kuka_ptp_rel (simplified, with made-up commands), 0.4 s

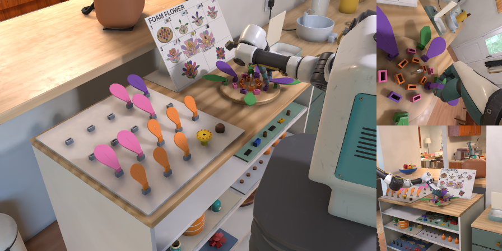R joints 12 49 68 10 -94 73, 306 -684 66, -28 6 -96, -10 -99 -3, 4, tips 15 32 124, 16 59 126, 7 45 63, -10 43 56, -22 42 51. Torso joints 397. Base. Camera 56 572 774, 34 -73 -59, -91 -41 -2

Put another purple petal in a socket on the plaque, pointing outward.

PTP_REL {A1 10.45, A2 -7.31, A3 -12.77, A4 -16.72, A5 -0.53, A6 -7.32}
GRIP(0.0)
SET_index({index_x -0.1, index_y -1.0, index_z -0.3})
